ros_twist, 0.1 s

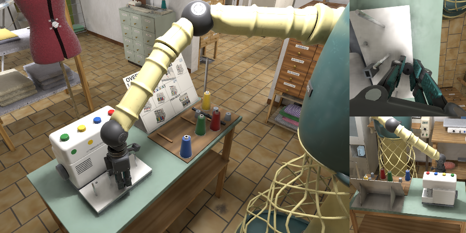R 756 235 66, 0 4 -100, -68 73 3, 22. Camera 402 704 794, 24 -76 -61, -95 -30 0

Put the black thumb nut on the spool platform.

twist: {linear: {x: -0.008, y: -0.002, z: -0.029}, angular: {x: 0.00, y: 0.00, z: 0.00}}
gripper: {position: 0.014}
